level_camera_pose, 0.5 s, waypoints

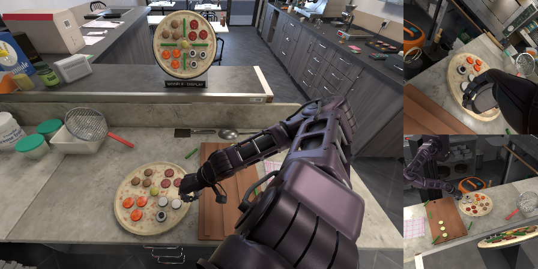R -38 563 265, 1 100 0, -100 1 2, 11, tips 12 27 104, 20 50 105, 5 51 106, -9 36 47, -18 35 43. Base. Head -48 44. Camera 630, 0 70 71, 100 0 0
R491641316501600500400501502011t500500500i500500500m500500500r500500500l500500500 B500500500 E500500

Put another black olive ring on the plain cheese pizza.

R465644319500600499400500501000t502513496i499493498m499493497 B500500501
